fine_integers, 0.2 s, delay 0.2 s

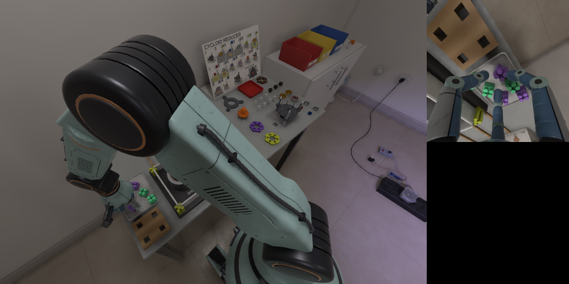R 379 269 68, 0 0 -100, 90 43 0, 37, tips 0 -27 147, 23 13 147, -23 13 147. Base. Camera 31 163 710, 46 -38 -80, -63 -78 0
37861,26908,6791,16778,26514,-25,3707,0,-2662,14706,2309,1312,14683,-2274,1347,14677,0,0,0

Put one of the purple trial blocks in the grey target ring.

37840,26921,5914,16768,26523,11,3688,0,-2661,14711,2303,1301,14687,-2261,1347,14681,-8,8,0
